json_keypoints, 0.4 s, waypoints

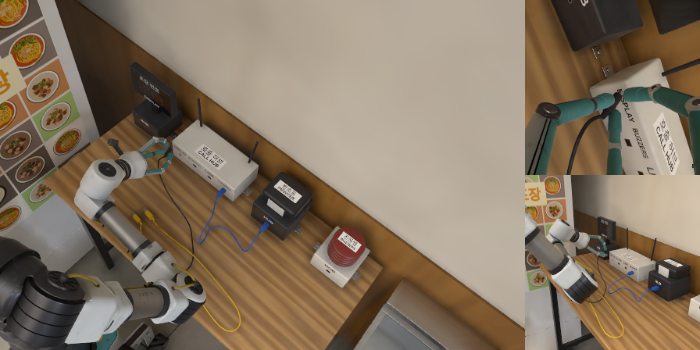R 592 -18 84, 81 -3 -58, 30 -84 46, 15, tips 0 -4 204, 17 10 200, -13 11 206. Base. Camera -18 -569 1335, 48 18 -86, 49 -86 10
{"arm": {"points": [494.5, -14.3, 153.6, 586.8, -3.0, 75.7, 597.2, -32.2, 91.6], "thumb": [0.0, -4.3, 204.1], "index": [17.0, 10.2, 199.7], "middle": [-13.3, 11.0, 206.1]}, "base": [0.0, 0.0, 0.000]}

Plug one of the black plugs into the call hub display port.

{"arm": {"points": [509.4, 31.0, 177.3, 600.7, -0.1, 105.1, 601.1, -17.5, 116.1], "thumb": [0.0, -2.3, 202.7], "index": [16.2, 9.4, 199.1], "middle": [-8.6, 6.7, 204.6]}, "base": [0.0, -0.1, 0.000]}
